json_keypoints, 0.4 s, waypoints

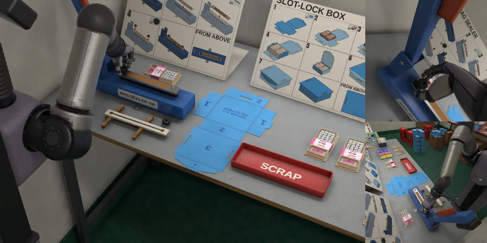R 541 11 96, -1 0 -100, 99 13 -1, 33, tips 13 16 105, 20 62 105, 5 62 105, -8 34 55. Camera -685 -938 1239, 64 39 -67, 49 -87 -3
{"arm": {"points": [542.1, 11.7, 216.3, 514.8, 7.7, 96.5, 567.7, 14.8, 96.1], "thumb": [12.5, 16.1, 104.5], "index": [20.0, 62.1, 105.3], "middle": [5.3, 62.0, 105.2], "ring": [-8.4, 33.6, 55.5]}}

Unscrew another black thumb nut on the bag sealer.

{"arm": {"points": [542.0, 11.6, 216.4, 516.1, 18.9, 96.4, 567.4, 5.1, 96.3], "thumb": [12.4, 16.2, 104.5], "index": [20.1, 61.6, 105.3], "middle": [5.3, 62.8, 105.2], "ring": [-8.4, 33.6, 55.6]}}
